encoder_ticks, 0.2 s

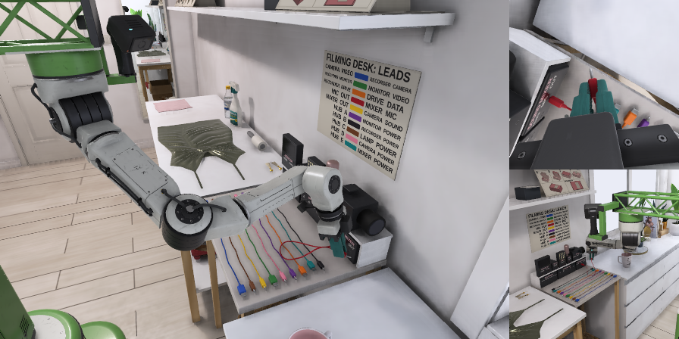R joints 63 62 -85 85 48 -82 72, 910 -289 887, 25 -16 -96, -77 -63 -9, 11. Torso joints 461. Base. Camera 473 -799 1492, 30 82 -48, 94 -35 -1
2763,2755,1082,3015,2591,1114,2870,11,461,0,0,2048

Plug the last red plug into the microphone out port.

2780,2760,1067,3081,2578,1102,2832,0,460,0,0,2048
